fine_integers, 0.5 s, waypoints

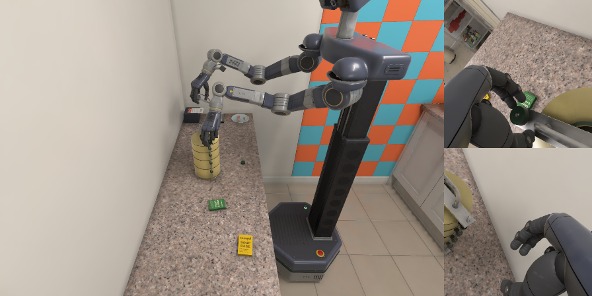R 640 -169 344, 0 0 -100, 77 64 0, 42, tips 15 19 125, 24 75 125, 6 75 125, -10 40 66, -21 39 60. L 582 99 256, -1 -1 -100, -33 -94 1, 37, tips 15 -21 124, 24 -73 125, 6 -74 125, -10 -41 64, -21 -39 58. Base. Camera 474 1012 872, 4 -81 -58, -100 -3 -3
63966,-16880,34419,13239,28448,-11,4151,1464,1867,12451,2385,7507,12528,633,7530,12529,-988,4048,6561,-2146,3889,5979,58189,9857,25563,30877,-5313,-138,3746,1497,-2101,12431,2397,-7337,12519,580,-7359,12541,-959,-4065,6414,-2144,-3928,5771,0,0,0

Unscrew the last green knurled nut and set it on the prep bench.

63883,-16906,34438,13238,28444,-11,4158,1477,1862,12452,2382,7514,12525,629,7537,12525,-991,4045,6571,-2129,3903,5946,57769,10138,25615,27771,-14512,-17,3736,1507,-2094,12425,2400,-7324,12521,581,-7402,12544,-959,-4040,6555,-2141,-3926,5878,10,9,1
